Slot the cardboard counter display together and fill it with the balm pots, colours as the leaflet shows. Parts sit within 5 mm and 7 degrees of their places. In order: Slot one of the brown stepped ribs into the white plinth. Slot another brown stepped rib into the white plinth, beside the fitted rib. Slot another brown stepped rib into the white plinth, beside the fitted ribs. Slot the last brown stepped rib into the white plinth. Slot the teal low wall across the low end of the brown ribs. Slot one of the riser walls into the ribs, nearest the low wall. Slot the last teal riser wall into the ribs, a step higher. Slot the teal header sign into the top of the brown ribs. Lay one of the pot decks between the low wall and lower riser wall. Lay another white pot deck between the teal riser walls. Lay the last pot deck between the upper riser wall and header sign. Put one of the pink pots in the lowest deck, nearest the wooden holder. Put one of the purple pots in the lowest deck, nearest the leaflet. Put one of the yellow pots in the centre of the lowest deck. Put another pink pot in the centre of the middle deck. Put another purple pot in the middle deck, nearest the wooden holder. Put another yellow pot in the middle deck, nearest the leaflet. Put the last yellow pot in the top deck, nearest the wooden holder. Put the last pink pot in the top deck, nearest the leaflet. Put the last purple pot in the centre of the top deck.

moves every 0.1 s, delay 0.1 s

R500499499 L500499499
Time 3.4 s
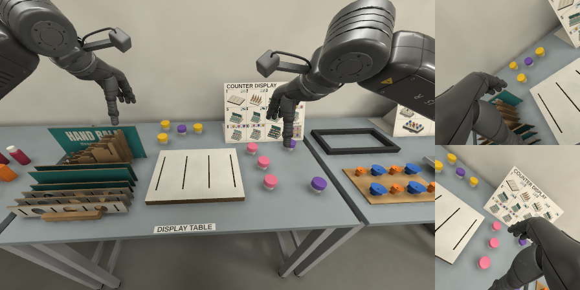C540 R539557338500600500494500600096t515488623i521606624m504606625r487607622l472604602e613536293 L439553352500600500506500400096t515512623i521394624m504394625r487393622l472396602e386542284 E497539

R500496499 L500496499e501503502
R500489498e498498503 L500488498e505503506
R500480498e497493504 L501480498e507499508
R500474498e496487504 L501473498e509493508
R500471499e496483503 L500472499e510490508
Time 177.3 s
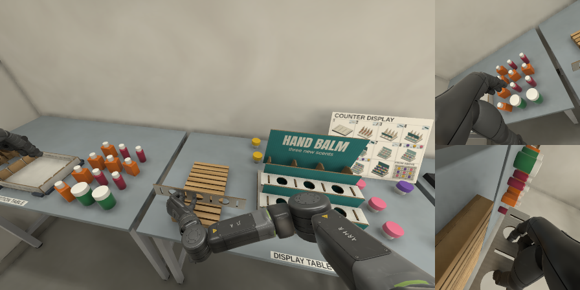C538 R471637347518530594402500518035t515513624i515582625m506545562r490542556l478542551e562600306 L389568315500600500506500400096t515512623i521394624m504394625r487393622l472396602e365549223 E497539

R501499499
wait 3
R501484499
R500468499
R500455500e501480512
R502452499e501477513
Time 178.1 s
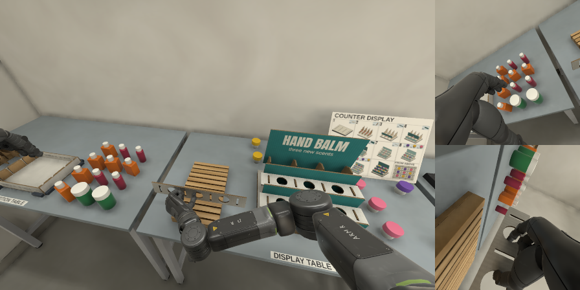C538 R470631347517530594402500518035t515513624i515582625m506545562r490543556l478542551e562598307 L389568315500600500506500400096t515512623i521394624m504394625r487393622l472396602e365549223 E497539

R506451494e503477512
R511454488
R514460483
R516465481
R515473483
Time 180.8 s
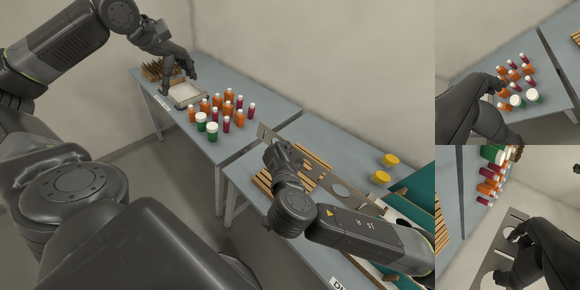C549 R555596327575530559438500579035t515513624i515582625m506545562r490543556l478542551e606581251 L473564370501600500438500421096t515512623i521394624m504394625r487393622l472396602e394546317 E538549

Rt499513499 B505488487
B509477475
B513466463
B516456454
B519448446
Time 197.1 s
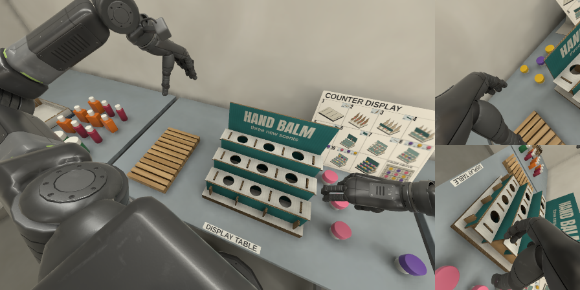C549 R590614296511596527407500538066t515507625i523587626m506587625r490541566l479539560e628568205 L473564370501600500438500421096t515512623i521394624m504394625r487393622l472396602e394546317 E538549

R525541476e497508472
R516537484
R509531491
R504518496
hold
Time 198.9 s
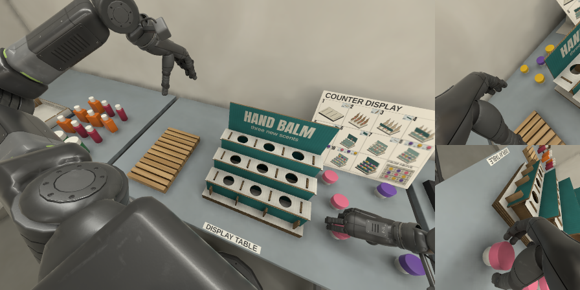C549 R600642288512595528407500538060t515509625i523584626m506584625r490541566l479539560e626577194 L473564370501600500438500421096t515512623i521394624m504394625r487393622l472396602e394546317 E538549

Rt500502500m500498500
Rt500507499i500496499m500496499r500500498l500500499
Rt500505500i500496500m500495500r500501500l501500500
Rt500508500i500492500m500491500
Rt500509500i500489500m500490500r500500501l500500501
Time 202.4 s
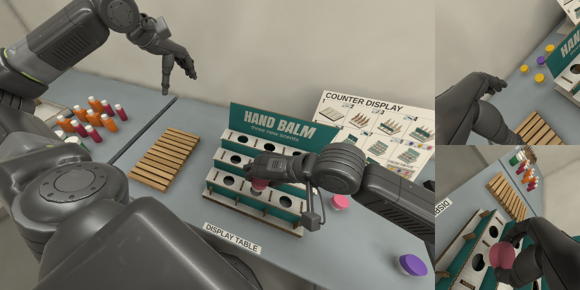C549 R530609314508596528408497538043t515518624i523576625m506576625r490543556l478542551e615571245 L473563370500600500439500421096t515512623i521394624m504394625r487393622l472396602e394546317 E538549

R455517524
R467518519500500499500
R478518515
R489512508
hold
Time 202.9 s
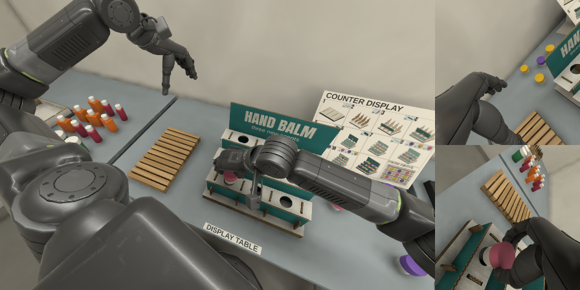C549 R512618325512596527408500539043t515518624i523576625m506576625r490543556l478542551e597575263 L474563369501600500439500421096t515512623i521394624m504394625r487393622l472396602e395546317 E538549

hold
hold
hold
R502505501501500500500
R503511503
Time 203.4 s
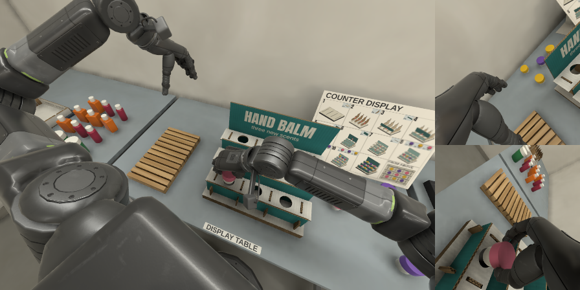C549 R511618325511596527408500539043t515518624i523576625m506576625r490543556l478542551e595576263 L474563370501600500438500421096t515512623i521394624m504394625r487393622l472396602e395546317 E538549

R503514502e499505498
R502514500e499505498
R501514499e499506498
R501513499500500501500
R501511499
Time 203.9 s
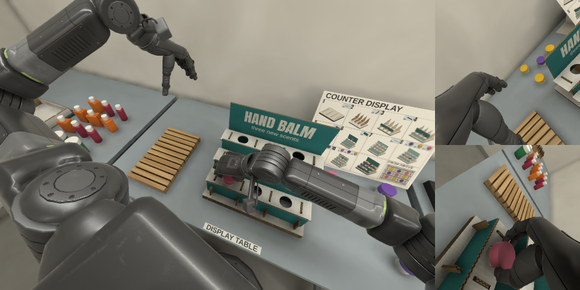C549 R512625326511595528408500539043t515518624i523576625m506576625r490543556l478542551e595579262 L474564370501600500439500421096t515512623i521394624m504394625r487393622l472396602e394546317 E538549

R501508499
R500504499
R500501499
hold
hold
Rt501507499i500497500m500496499
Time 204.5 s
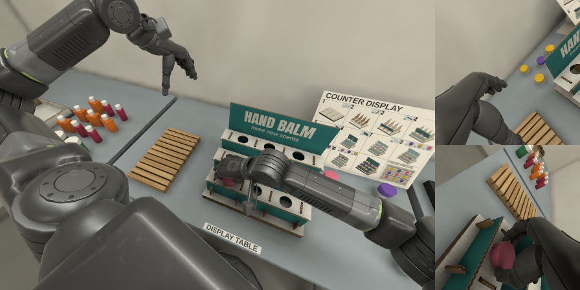C549 R512629326511595528408499539043t515518624i523576625m506576625r490543556l478542551e595582261 L474564370501600500438500421096t515512623i521394624m504394625r487393622l472396602e394546317 E538549

Rt501500500i500500501m500499500
Rt500499500i500501500m500501500
Rt500499500i500502500m500502500
Rt500498500i500502499m500502500
Rt500498500i500503500m500503500
Rt500494500i500505500m500505500r500498504l500499501
Rt500496500i500504500l501498505
Rr500498507l500499504
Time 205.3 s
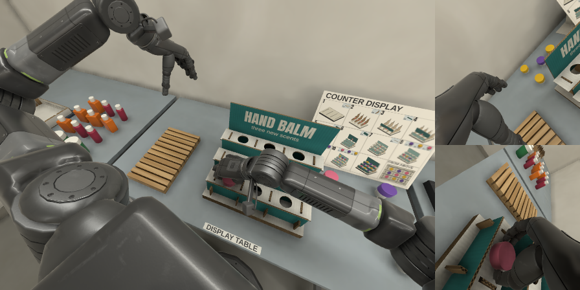C549 R512629326511595528408499539054t515512624i524582626m506581626r490542558l478541552e595582261 L474564370501600500438500421096t515512623i521394624m504394625r487393622l472396602e394546317 E538549

Rr500500504l500499503
R501496499r500500503l500500502
R501491499r500500502
R501485499l500500502
R500480499r500500502
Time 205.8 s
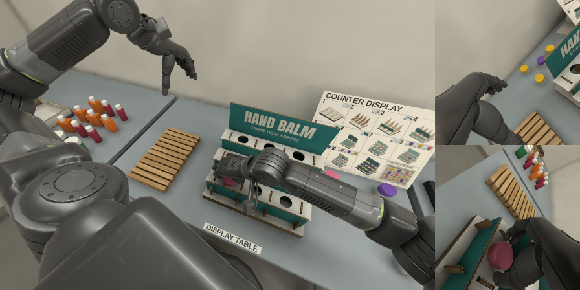C549 R512627326511595528408499539057t515511624i524583625m506583626r490541564l478540557e595581262 L474564370501600500438500421096t515512623i521394624m504394625r487393622l472396602e394546317 E538549

R506478495502503501500t500495500i500504500m500505500l500500502
R515478486506509503500r500499501
R530480477509514504500r500499501l501500501
R544482470510517503500
R554484469509517502500
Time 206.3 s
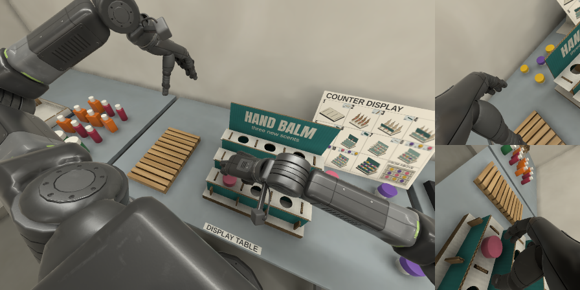C549 R520617320512593535414492551066t515506624i524587625m506587626r490540566l479540559e602580256 L474564369501600500438500421096t515512623i521394624m504394625r487393622l472396602e395546317 E538549

R558488471507516500500
R561491476506515499500
R563493481504514499500
R564495485503513498500e525487448
R566497488502513498500
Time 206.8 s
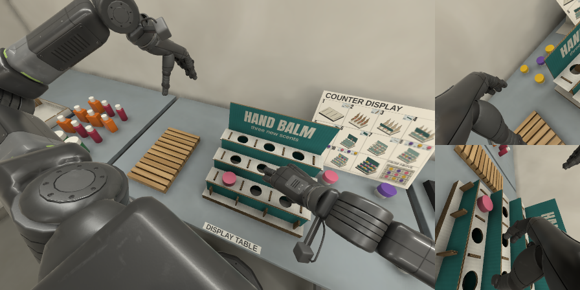C549 R550611308521589541431484570066t515506624i524587625m506588626r490540566l479540559e619581229 L473564370501600500438500421096t515512623i521394624m504394625r487393622l472396602e394546317 E538549

R566499492501513497500
R566500495500513497500
R567501499499513497500
R567503501499512498500
R567505504498512498500
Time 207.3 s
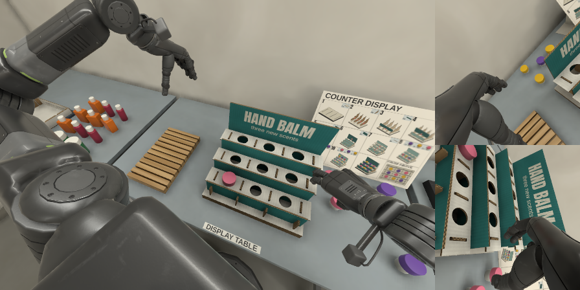C549 R581611305533587536446486583066t515506624i524587625m506588626r490540566l479540559e627574207 L473564370501600500438500421096t515512623i521394624m504394625r487393622l472396602e394546317 E538549

R566506506498512498500
R566507509497512497500e503489496
R566508511496511498500e502492502
R565510514496511498500e501495509
R564513516496510498500
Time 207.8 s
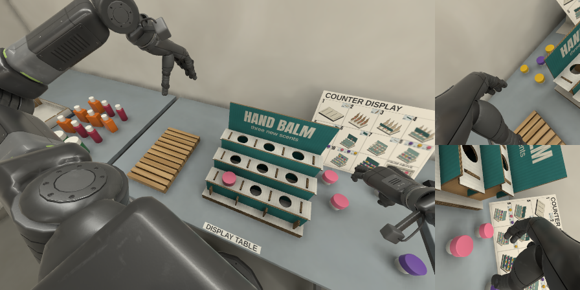C549 R618615309543588523465493594066t515506624i524587625m506588626r490540566l479540559e628569201 L473564370501600500439500421096t515512623i521394624m504394625r487393622l472396602e394546317 E538549

R563515517496510498500
R562517519496510499500
R556519519497507499500
R549521517498503499500
R538523514500501499500
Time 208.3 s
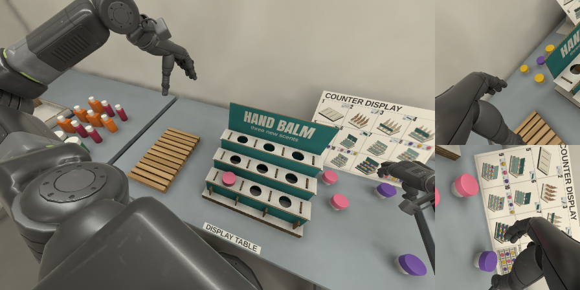C549 R649624318547588510480500598066t515506624i524587625m506588626r490540566l479540559e627570212 L473564370501600500439500421096t515512623i521394624m504394625r487393622l472396602e394545317 E538549

R526524510
R514520505
R505509502
R501501500
hold
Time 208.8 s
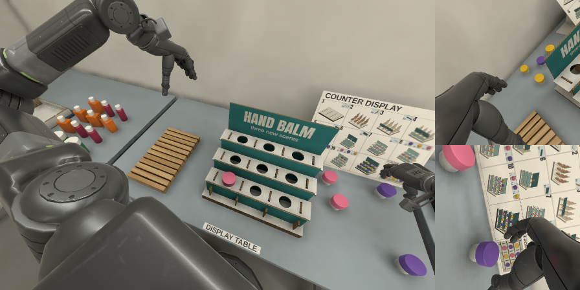C549 R659633322547588509480500598066t515506624i524587625m506588626r490540566l479540559e625574220 L473564370500600500439500421096t515512623i521394624m504394625r487393622l472396602e393545317 E538549

hold
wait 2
R500507500
R501515501
R501519500500500501500
R500517499t500503500i500497500m500497500
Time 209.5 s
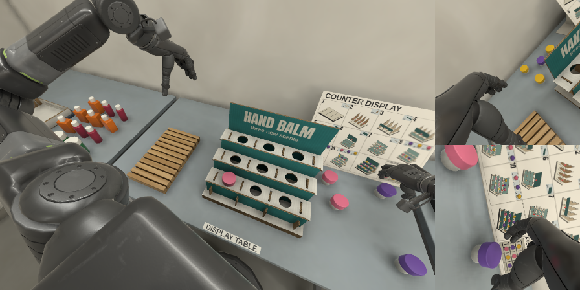C549 R659636322547588509480500598066t515506624i524587625m506588626r490540566l479540559e624575221 L473564370501600500438500421096t515512623i521394624m504394625r487393622l472396602e394545317 E538549

R500513499i500499500m500498500
R500511499t501508500i500497500m500496499r500500498l500500499e499502504
R501506499t500501500i500499500m500499500r499500500l500499500
Rt500505500i500496500m500497500r500500499
Rt500499500i500499500m500499500r500500501
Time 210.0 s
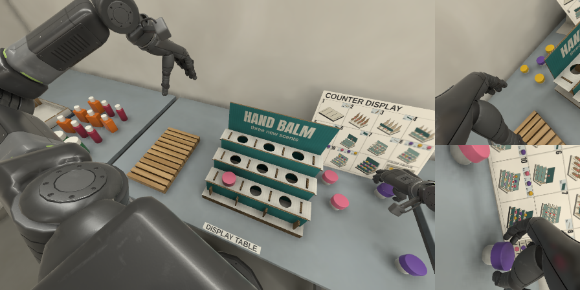C549 R659643322547588509480500598058t515511625i524585625m506584625r490540565l479540559e623577223 L473564370500600500439500421096t515512623i521394624m504394625r487393622l472396602e394546317 E538549

Rt500502500i500498500m500497500
Rt500506500i500493500m500493500
Rt500511500i500488500m500488500
Rt500507500i500492500m500492500
Rt500504499i500500499m500499499r500500499
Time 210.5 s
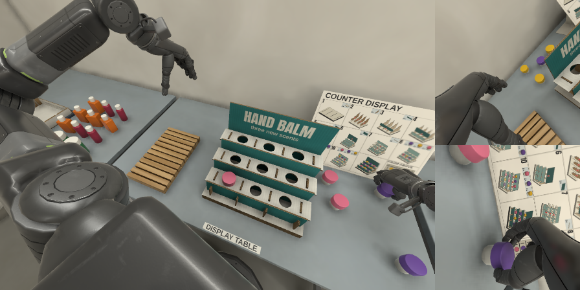C549 R659643322547588510480500598044t515516625i524576626m506576626r490540566l479539559e623577223 L473564370501600500438500421096t515512623i521394624m504394625r487393622l472396602e394546317 E538549

Rt501510498i499499499m500499498r500500497l500501498
R500499499t501514497i499497499m500497498l501500497
R500494499t501511499i499495500m500495499r500500497l501501497
R500488499t500511498i500492499m500492499r500500497l501501498
R500482499r500500497l501500498
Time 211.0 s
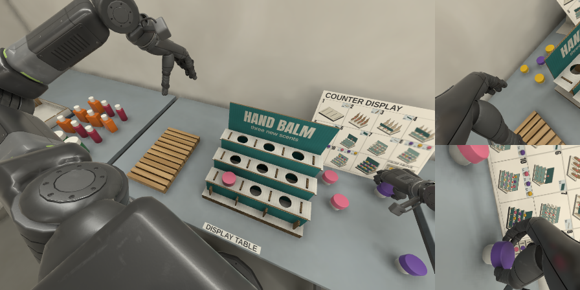C549 R659642322547588509480500598044t516519624i523577625m506577625r490540562l479540556e623577223 L473564370501600500438500421096t515512623i521394624m504394625r487393622l472396602e394546317 E538549

R500479499t500512498r500500497l500500498
R500477499r500500497l500500498
R500479499
R500486499t501513498r500501498l500501498
hold
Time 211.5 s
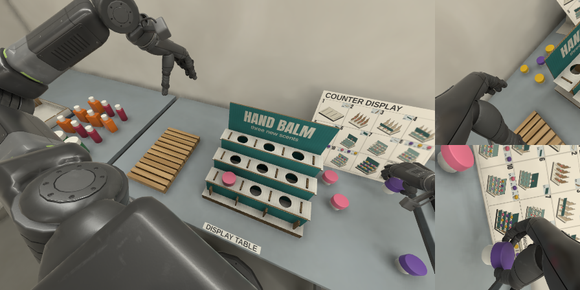C549 R659632322547588510480500598043t515518624i524576625m507576625r490540559l479540553e625573221 L473564370501600500438500421096t515512623i521394624m504394625r487393622l472396602e394546317 E538549

hold
Rr499501499l500501499
hold
R494494497500497500500
R482484494499492501500r500502499
R468475491499487502500
R456471488499485503500
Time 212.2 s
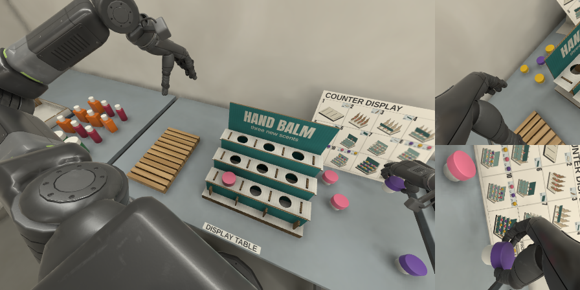C549 R654628321545588512473501596043t515518624i524576625m507576625r490542556l478542551e626571218 L473564370500600500438500421096t515512623i521394624m504394625r487393622l472396602e394546317 E538549

R448470486499484503500
R443470484499483502500e506485481
R440472484499484502500
R439474484498484502500
R438476485499484501500
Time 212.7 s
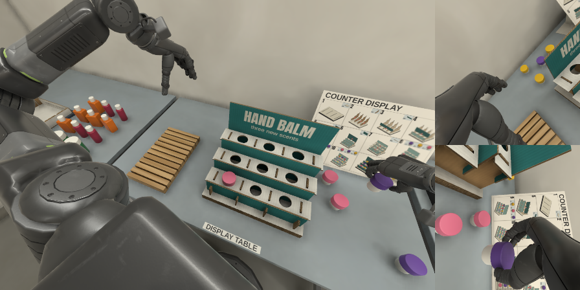C549 R626614315538590522448501585043t515518624i524576625m507576625r490543556l478542551e629565208 L473563370501600500438500421096t515512623i521394624m504394625r487393622l472396602e394546317 E538549

R437477485499483501500
R436480484500483501500
R436482484500483500500
R435485485501483500500e500495508
R434489486501482500500e499497514
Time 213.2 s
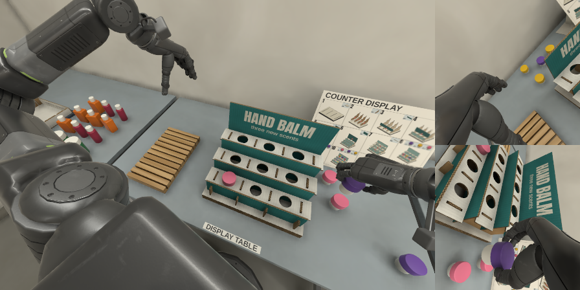C549 R597604309531590531427501569043t515518624i524576625m507576625r490543556l478542551e629562207 L473563370501600500438500421096t515512623i521394624m504394625r487393622l472396602e394546317 E538549

R434496487502482500500e498501518
R436505488503481499500
R443516492503484499500
R456529497502489500500
R472535502
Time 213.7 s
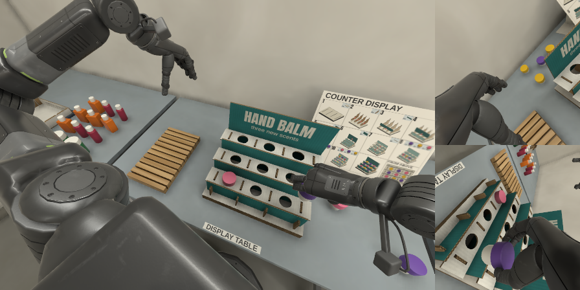C549 R565605304521588542410501544043t515518624i524576625m507576625r490543556l478542551e628564216 L473564370501600500439500421096t515512623i521394624m504394625r487393622l472396602e394546317 E538549

R488535504500498500500
R497525504
hold
R501502500
Rt502513498
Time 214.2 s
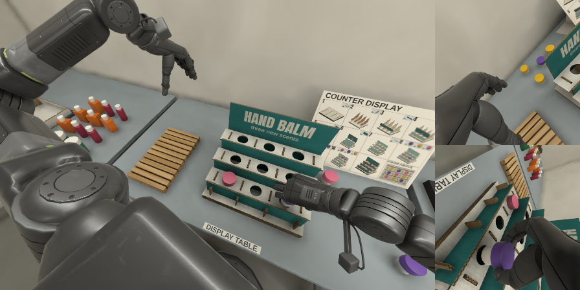C549 R557619305519588544408501539043t515518624i524576625m507576625r490543556l478542551e625574221 L473564370501600500438500421096t515512623i521394624m504394625r487393622l472396602e394546317 E538549

hold
R501500500
R502505501501500501500
R502510503
R502514502
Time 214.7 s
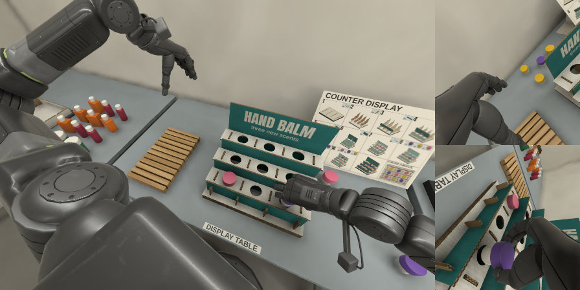C549 R557620306519588544408500539043t516518624i524576625m507576625r490543556l478542551e625574221 L473564370501600500438500421096t515512623i521394624m504394625r487393622l472396602e394546317 E538549

R501515501500500501500
R501514499
R501513499
R501511499
R500509499
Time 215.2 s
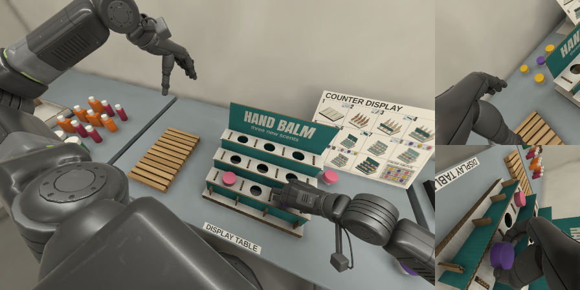C549 R557628306518588544408499539043t516518624i524576625m507576625r490543556l478542551e624578220 L473564370501600500438500421096t515512623i521394624m504394625r487393622l472396602e394546317 E538549

hold
hold
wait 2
Li501500500r500508501l500501501
Rt500514498 Li502500500m501500500r500538496l502520507
Li502500500m502500500r502563471l505552498
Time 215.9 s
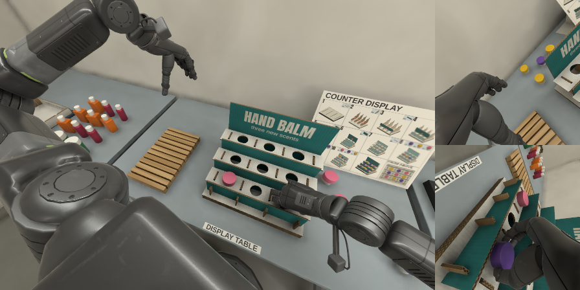C549 R557629306518588544408499539043t516518624i524576625m507576625r490543556l478542551e623580220 L473564370501600500439500421096t515512623i522395624m504394625r487399622l472397603e394546317 E538549

Lr502552451l507562471
Lr502525452l505540452
Lr501504474
Ll500499483
Ll501500498
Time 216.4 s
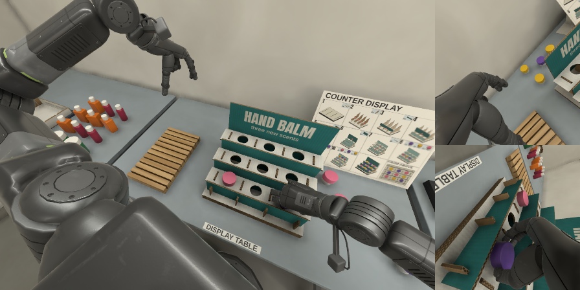C549 R557629306518588544408499539043t516518624i524576625m507576625r490543556l478542551e623580220 L473564370501600500439500421096t515512623i523394624m506394625r490460568l478462563e394546317 E538549

R501500499t500507499i499497500m500497499 L504499502502503499500t500495501i500509501m500506500r500500499l500499498
Rt501500500i500499500m500499500 L509499506504509497500t500489501i500514501m500511500
R501497499t500499500i500501500m500501500 L518505514506515496500t500489501i501513500m500512500
R501491500t500499500i500502500m500502500 L528515524507519495500t500487500i501504500m500512500
R501485500t500499500i500503500m500503500 L537526531507521495500t500495500i500505500m500505500
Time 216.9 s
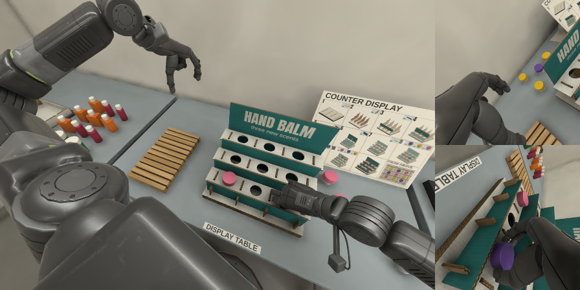C549 R557629306518588544408499539046t516516624i524577625m507577625r490543556l478542551e623579220 L478565374505600506428508431078t515501624i524409625m506406625r490460567l478461560e395546318 E538549

R501480500t500498500i500503500m500503500 L541533534507522496500t500495500m500505500
R501475500499502500500t499495500i500504500m500505500r500500503l500499501 L541538532506522497500t500491500i500506500m500504500r500500499l501500499
R503469499498507500500r500499504l501498505 L540541530505522498500t500497500i500501500m500502500l501500500
R505463498498511500500i500502500r500497505l500499504e504481506 L539544528505521499500
R510458496497514501500r500498505l500499502 L537547525506521500500t500503500
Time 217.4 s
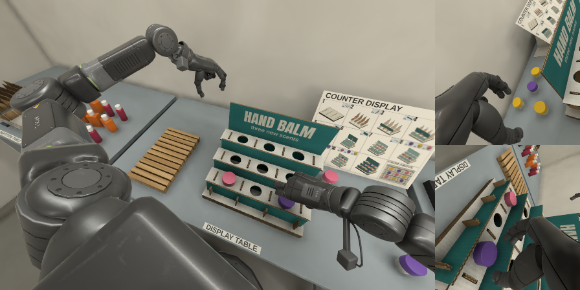C549 R558617306521589542411500545056t515511624i524582625m507583625r490542559l479540554e624574221 L498583391514598511408517465063t515491624i524414625m506413625r490460566l479461559e407556331 E538549

R515455493496516501500r500501504l500500502 L535550522507522501500i500499500
R519455490496518501500r500501503 L533553518507523503500
R523457488496518501500r500500502 L530556513507524504500e544526516
R526459487496518502500l500500502 L526557509509524506500
R527461485496518503500r500499501 L521554505510523507500
